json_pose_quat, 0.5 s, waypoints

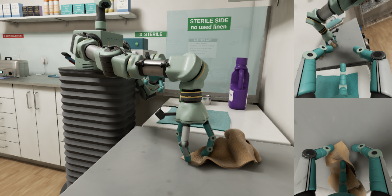R 619 -534 869, 9 -8 -99, 24 97 -5, 52, tips 0 -34 147, 29 17 146, -29 17 147. L 434 -272 1029, 22 -92 -34, -97 -24 0, 59, tips 0 38 147, 33 -19 147, -33 -19 147. Camera 655 -1090 1142, -29 93 -21, 95 30 2
{"right": {"position": [0.619, -0.534, 0.869], "rotation": [0.048, 0.121, 0.991, -0.033], "gripper": 0.052, "thumb": [0.000, -0.034, 0.147], "index": [0.029, 0.017, 0.146], "middle": [-0.029, 0.017, 0.147]}, "left": {"position": [0.434, -0.272, 1.029], "rotation": [0.357, 0.643, -0.504, 0.453], "gripper": 0.059, "thumb": [0.000, 0.038, 0.147], "index": [0.033, -0.019, 0.147], "middle": [-0.033, -0.019, 0.147]}}

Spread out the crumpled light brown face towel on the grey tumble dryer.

{"right": {"position": [0.619, -0.533, 0.865], "rotation": [0.046, 0.115, 0.992, -0.035], "gripper": 0.039, "thumb": [0.000, -0.025, 0.147], "index": [0.024, 0.014, 0.147], "middle": [-0.023, 0.013, 0.147]}, "left": {"position": [0.433, -0.271, 1.029], "rotation": [0.356, 0.642, -0.505, 0.453], "gripper": 0.060}}
